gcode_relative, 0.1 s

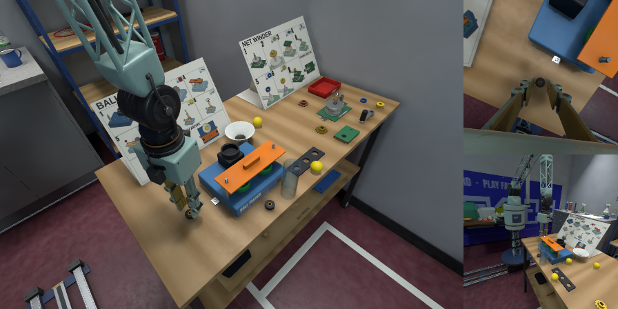R 655 125 55, 0 0 -100, 33 -94 0, 39. Base. Camera 525 -275 626, 44 57 -70, 74 -67 -8

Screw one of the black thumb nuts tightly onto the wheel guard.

G91 G1 X0.0 Y0.0 Z0.0 A0.0 B0.0 C0.0 S45.0
